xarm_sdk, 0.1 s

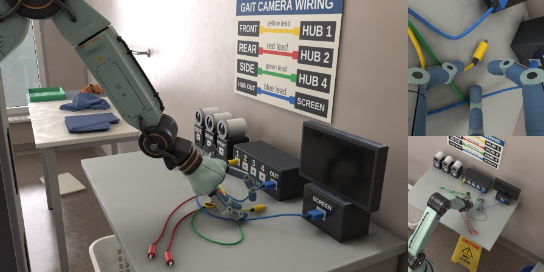R 615 -143 26, 68 -27 -68, 7 -90 43, 35, tips 0 -26 147, 22 13 146, -22 13 147. Base. Camera 166 -791 427, 45 84 -29, 88 -47 0
arm.set_servo_cartesian([615.0, -143.3, 26.0, 147.6, -36.4, 25.0])
arm.set_gripper_position(208)
arm.move_thumb(0.0, -25.6, 146.7)
arm.move_index(22.0, 12.8, 146.4)
arm.move_middle(-21.7, 12.6, 146.6)
base.move(0.0, 0.0, 0.0)

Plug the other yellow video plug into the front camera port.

arm.set_servo_cartesian([614.4, -150.9, 25.2, 147.1, -38.5, 30.3])
arm.set_gripper_position(205)
arm.move_thumb(0.0, -25.5, 146.8)
arm.move_index(21.9, 13.0, 145.8)
arm.move_middle(-21.2, 12.9, 146.3)
base.move(0.2, 0.0, 0.0)
